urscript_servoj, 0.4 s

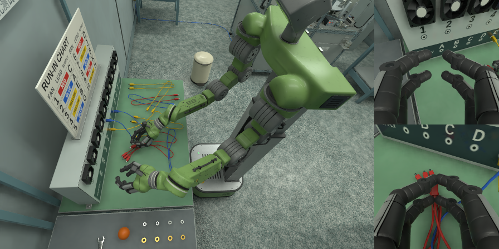R joints -34 -18 71 45 2 -48 115, 612 120 64, 75 36 -55, 43 -90 0, 0, tips 18 -3 146, 18 5 148, -18 4 146, -18 -11 146. L joints 33 -17 86 49 71 -96 74, 618 349 218, 78 -28 -56, -34 -94 0, 15, tips 18 16 146, 18 -16 147, -18 -16 147, -18 16 146. Torso joints 698. Base. Camera 473 593 941, -13 -55 -82, -99 7 11
servoj([-0.5847, -0.3189, 1.2345, 0.7785, 0.0393, -0.8342, 2.0033]) # right
rq_move(255) # right
set_thumb([0.018, -0.003, 0.146]) # right
set_index([0.018, 0.005, 0.148]) # right
set_middle([-0.018, 0.004, 0.146]) # right
set_ring([-0.018, -0.011, 0.146]) # right
servoj([0.5739, -0.2986, 1.5043, 0.8567, 1.2378, -1.6674, 1.2839]) # left
rq_move(225) # left
set_thumb([0.018, 0.016, 0.146]) # left
set_index([0.018, -0.016, 0.147]) # left
set_middle([-0.018, -0.016, 0.147]) # left
set_ring([-0.018, 0.016, 0.146]) # left
set_torso([0.698])
set_base([0.000, 0.000, 0.0000])

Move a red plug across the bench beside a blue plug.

servoj([-0.6370, -0.3906, 1.2644, 0.8370, -0.0840, -0.8783, 2.1747]) # right
set_thumb([0.018, 0.029, 0.122]) # right
set_index([0.018, -0.043, 0.106]) # right
set_middle([-0.018, -0.038, 0.110]) # right
set_ring([-0.018, 0.034, 0.111]) # right
servoj([0.5725, -0.2966, 1.5025, 0.8555, 1.2354, -1.6653, 1.2834]) # left
rq_move(224) # left
set_thumb([0.018, 0.016, 0.147]) # left
set_base([0.000, 0.000, -0.0001])
